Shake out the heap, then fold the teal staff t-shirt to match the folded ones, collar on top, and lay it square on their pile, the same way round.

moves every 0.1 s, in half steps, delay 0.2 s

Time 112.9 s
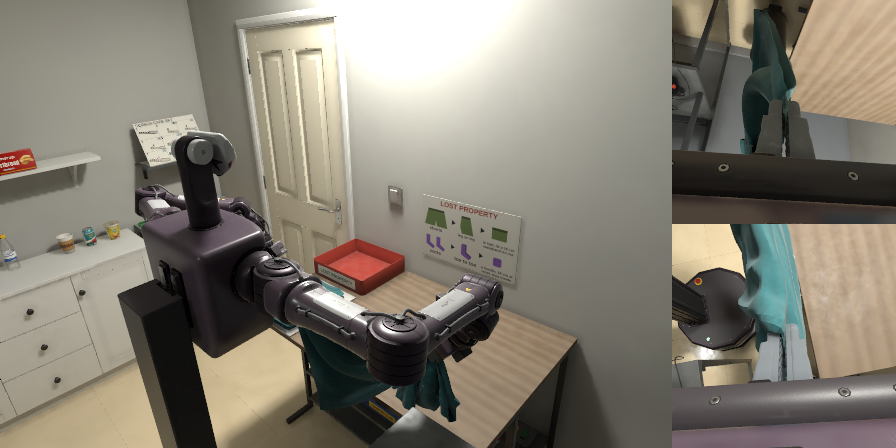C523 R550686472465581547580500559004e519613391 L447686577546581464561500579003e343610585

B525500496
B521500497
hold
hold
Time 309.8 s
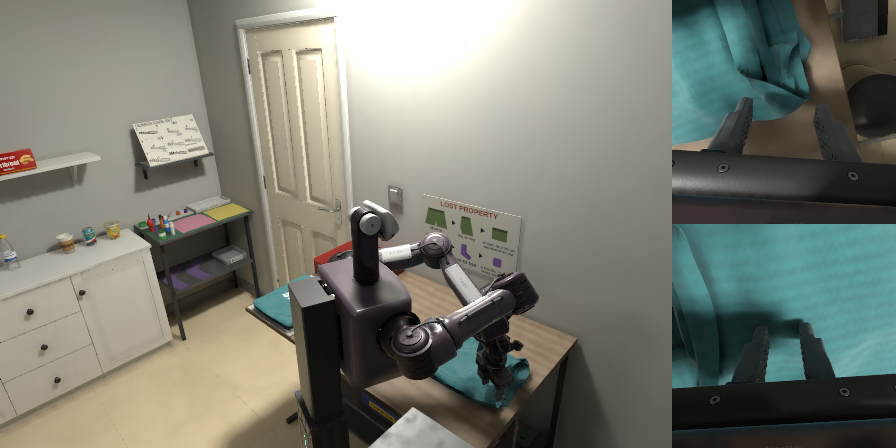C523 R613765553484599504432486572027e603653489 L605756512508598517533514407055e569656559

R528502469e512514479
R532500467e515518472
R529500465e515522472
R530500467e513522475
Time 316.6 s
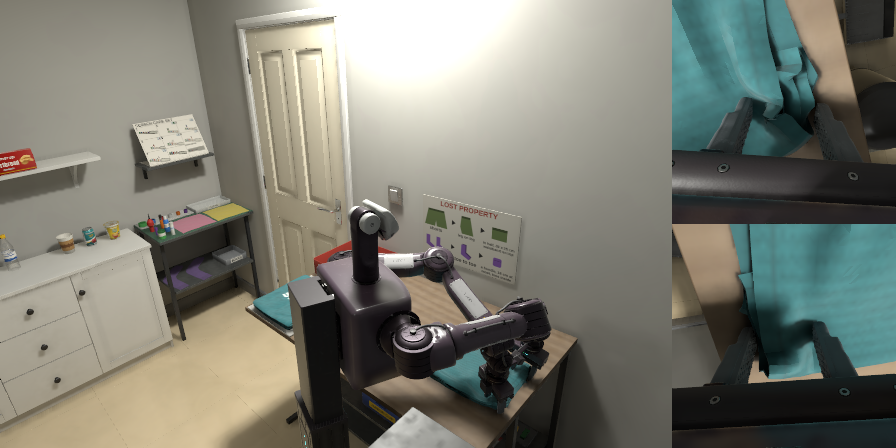C523 R643772547495598518432483572051e609667479 L609772516507598517532514406059e571668560

R491504506502500502493 L495504503500500500494
R490506508 L493504504
R491504506500500502495 L493506506498500500490
R490506508 L491506506
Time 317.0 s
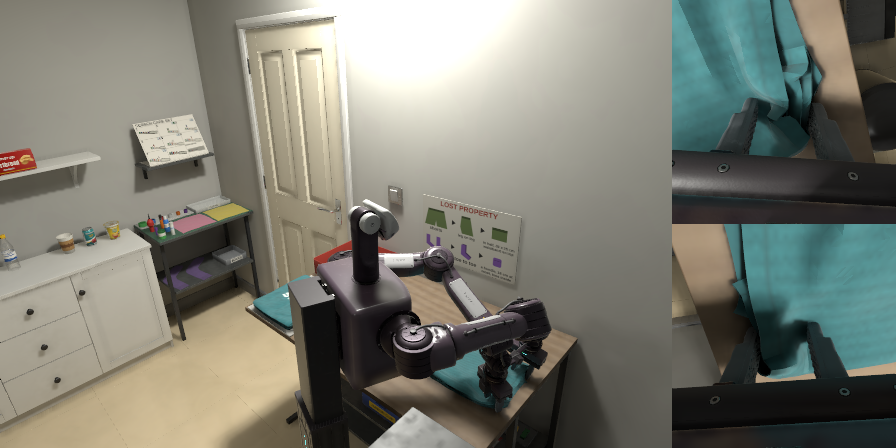C523 R642772548495598519432483571041e609667479 L608772516508598517532514406046e571668560

R491506506500500500494 L491506506498500500490
R491506506 L492506502498500500490
R493506504500500500495 L492506502
R493506504 L493506504
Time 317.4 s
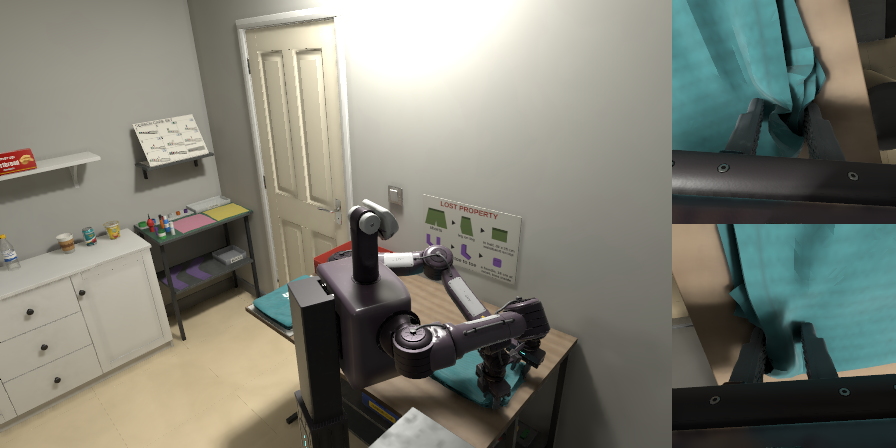C523 R641772549494598518432483571030e609667480 L608772518508598517532514406036e571668562

R495506503500500500493 L493506506500500500490
R493508506 L491506506498500500490
R495510503500500500495 L492508502498500500490
R493508504 L492508502498500500490
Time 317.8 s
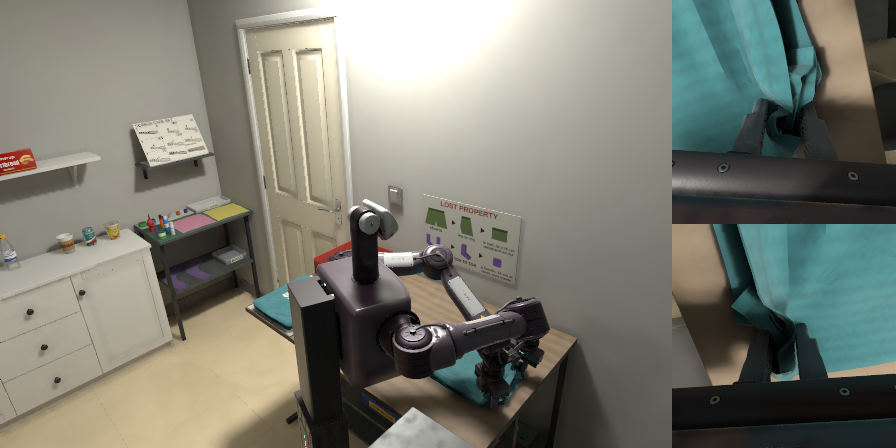C523 R640772550494598519432482571020e609667480 L607772518508598517532514406029e571668563

R494508501498500498493 L493508504498500500490
R493510504 L493508504498500500490
R493510504498500500494 L490508502498500500490
R492508502500500500494 L490508502498500500492
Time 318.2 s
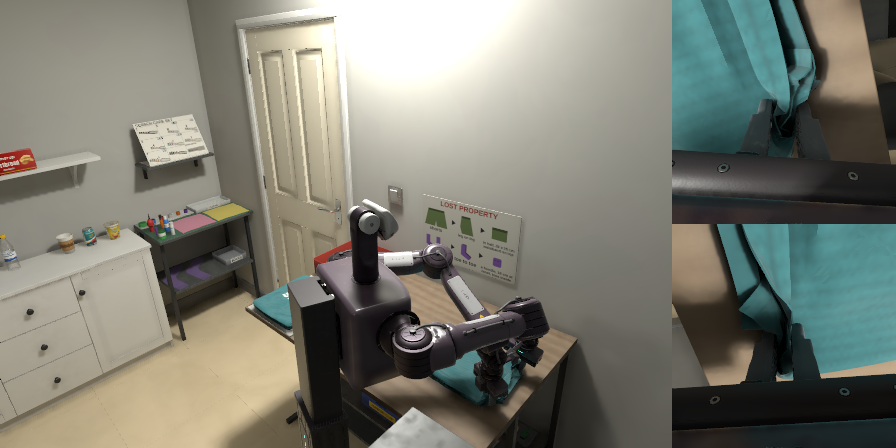C523 R639772551494598519432482571012e609667480 L606772519508598518533514407016e571668563

R494510499 L492508502498500500494
R494508499 L494506501498500500495
hold
R496506499
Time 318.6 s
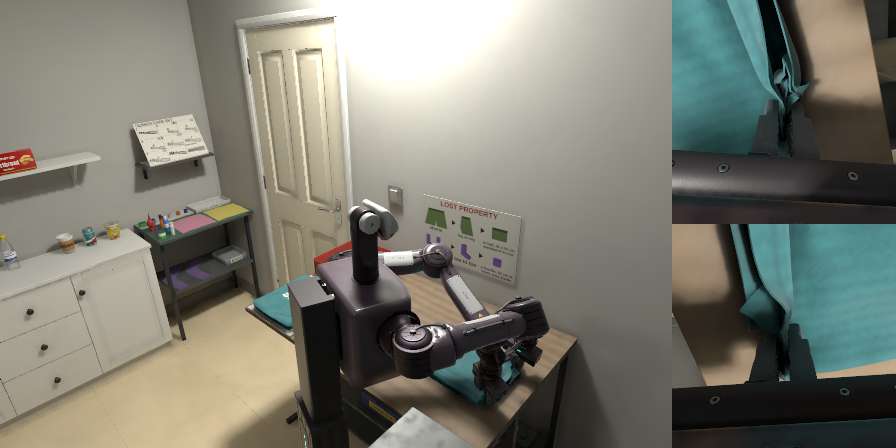C523 R639772552494598520432482571008e609667480 L606772519508598517533514406007e571667564

L494506501
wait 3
R494504499 L494500501
R494496499496500499500 L494494501498500500500
R496484499495500497500 L494482501
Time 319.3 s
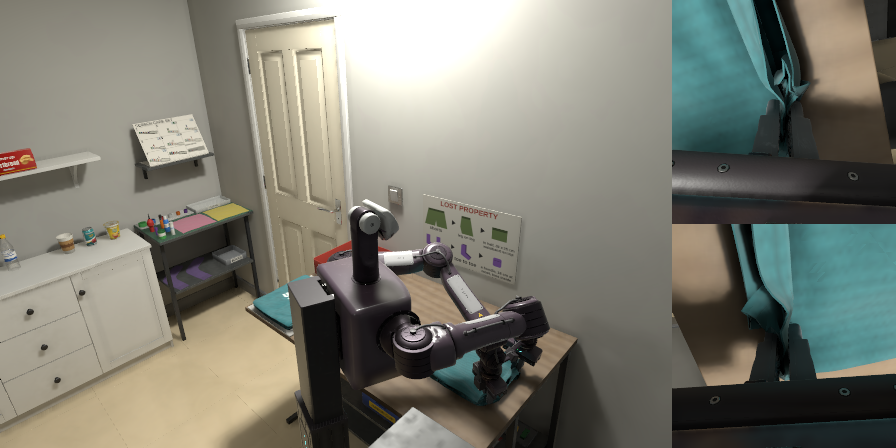C523 R639772552494598519432482571008e609667480 L606772519508598517533514406007e571667565

R494472501495500497500 L494468501496498499500
R495462503495500495500 L493460504494496499500
R493454506495500495500 L493454506496496499500
R491452506495500495500 L491454506496496499500
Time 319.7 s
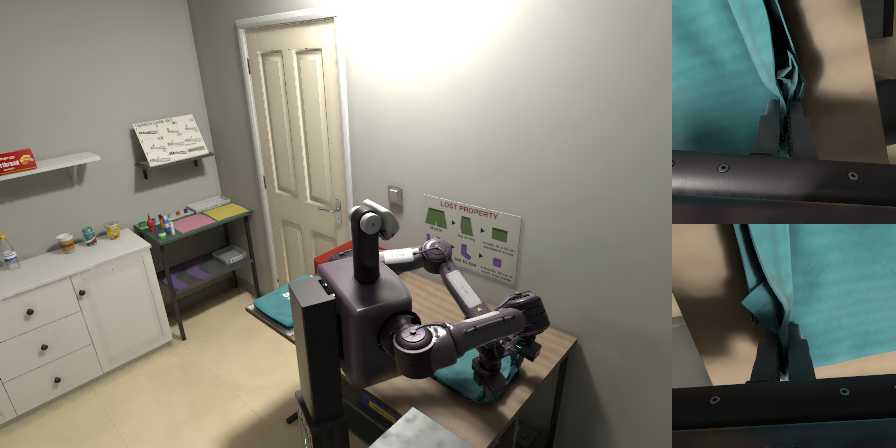C523 R638766552496599516431486571007e608663481 L605766520508599514534511407007e571663569

R491454508495500497500 L491454506496496499500e492466520
R490454510495500497500 L490456510498496498500e489456515
R486454511 L488456513498496498500e488460519
R484456514497500497500 L484456514e486458521
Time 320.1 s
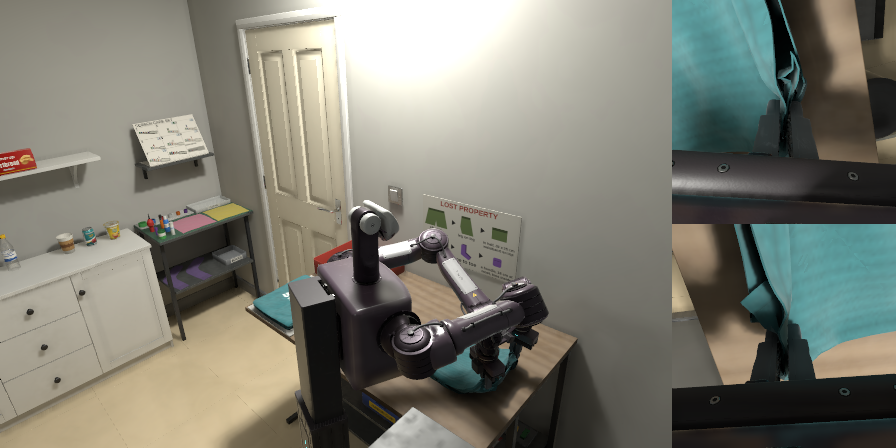C523 R637756554499599512431491572007e607657482 L603756521509599512537508407007e569655573

R484458514497500497500 L483456514498498498500e484456520
R483456516497500497500 L483458516498496498500e485464524
R481458516495500497500 L483458516496496501500e485474528
R481460518 L483460516496496501500e485478528
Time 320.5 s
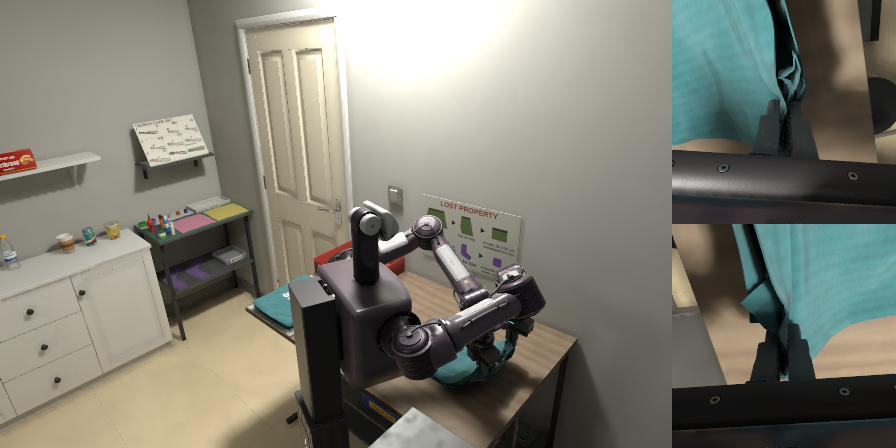C523 R634746557502599510431494572007e605651484 L600746525510599511539506408007e565646578

R483462516497502497500 L481462518498494500500e482470520
R481462516497502497500 L481462518500494498500e477460515
R477462519498502498500 L477462519500494498500e477466519
R476464521498502498500 L476462520500494500500
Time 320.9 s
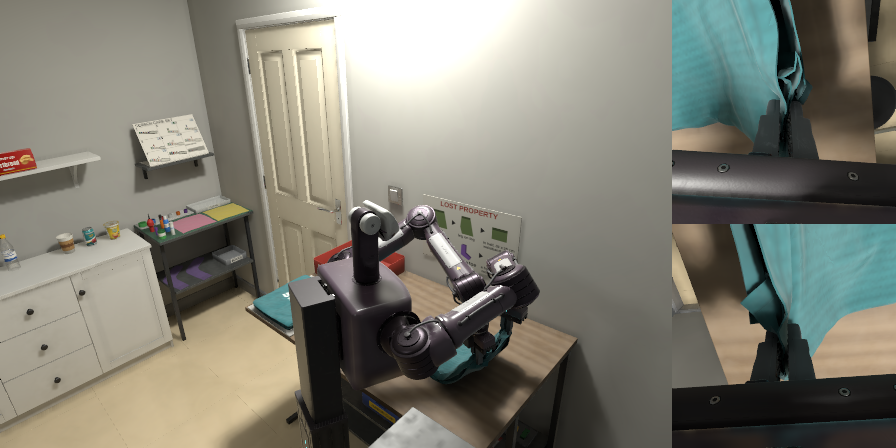C523 R630738561504600508431497573007e602646487 L597738529510599509543504410007e561638583

R478466521497502497500 L478464521498494500500
R480470521497502497500 L480470521498494500500e476476521
R481474518498502498500 L479474519e473468510
R484480512 L484480512500498500500e481478506
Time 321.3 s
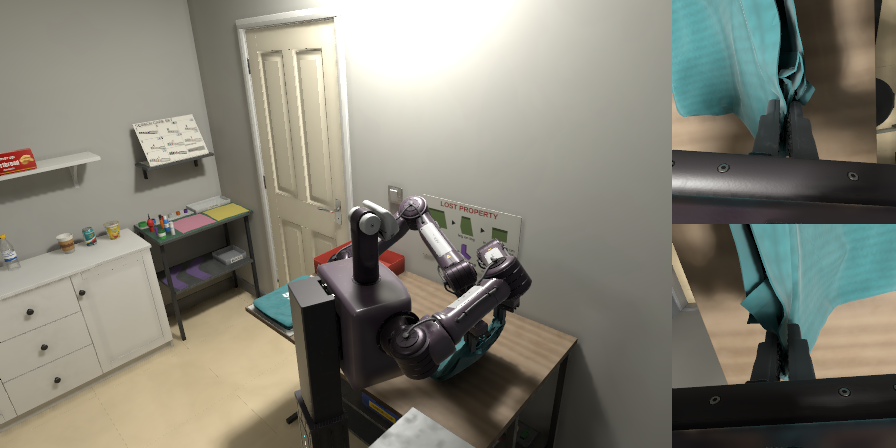C523 R626730566506600506432499574007e598643492 L592730533510599509547503412007e556633589

R491488504500502498500 L491488506500498500500
R496496501 L496496501
hold
hold
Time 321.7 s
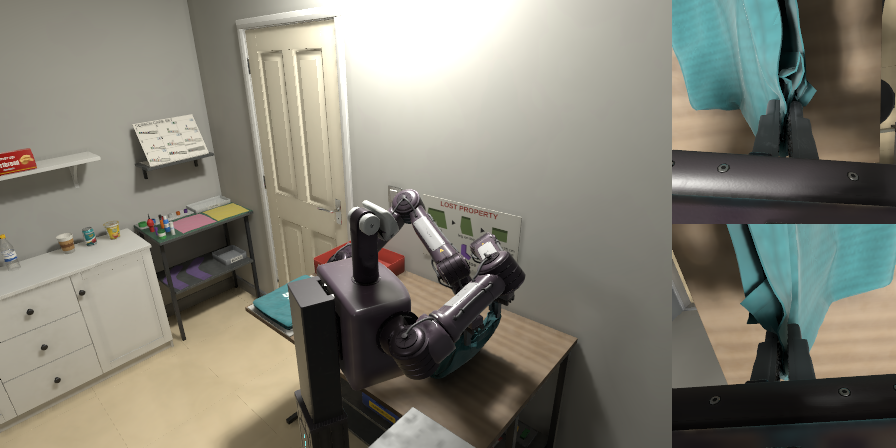C523 R624728568507600505433501574007e596641494 L590727535510599509548503412007e553629590

R498498498 L498498498
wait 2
R497498497 L497498497
R499498496 L499498496
hold
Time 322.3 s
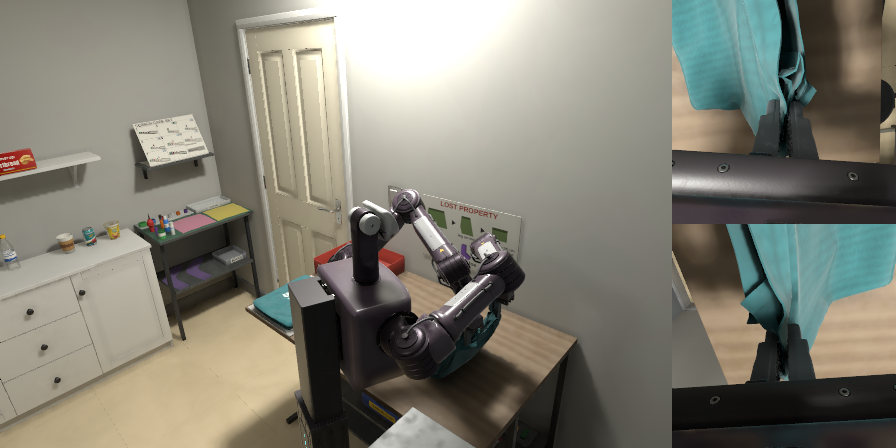C523 R624728568506600505433501574007e596641494 L590727535510599509548504412007e553629590

hold
R498498498
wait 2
R496494499 L496496499
R496490501 L494492501
R493484504 L493484504
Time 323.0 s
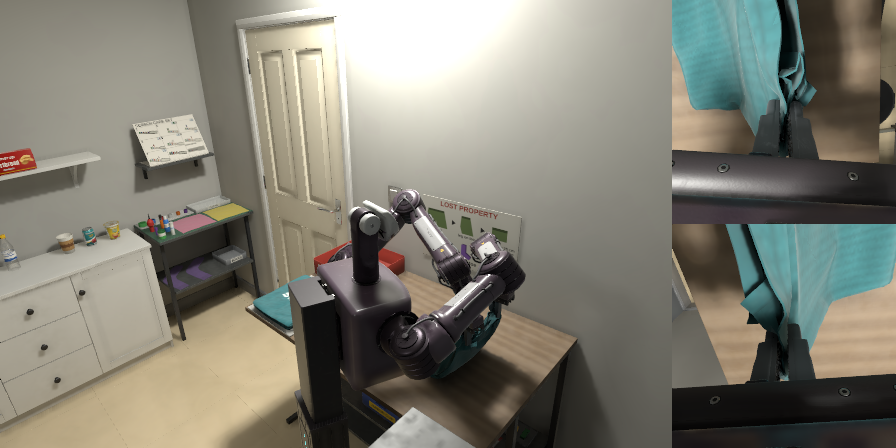C523 R624727567506600505433501575007e596641494 L590727535510599509548504412007e553629590

R489478506 L489476506
R488470509 L486470511
R484462512500502502500 L483464514498500502500
R483454514 L479456517e460466515
